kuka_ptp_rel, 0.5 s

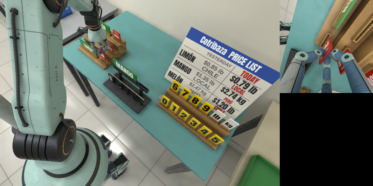R joints -38 30 97 -7 47 42, 398 317 949, 0 0 -100, 100 0 0, 0, tips 0 -11 146, 5 5 146, -5 5 145. Torso joints 280. Base. Camera 70 -254 1561, 38 32 -87, 67 -74 2

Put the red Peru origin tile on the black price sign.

PTP_REL {A1 -1.28, A2 -3.69, A3 4.87, A4 -0.30, A5 -1.09, A6 1.58}
GRIP(37.8)
SET_base({forward 0.3, left 0.2, turn_left 0.00})
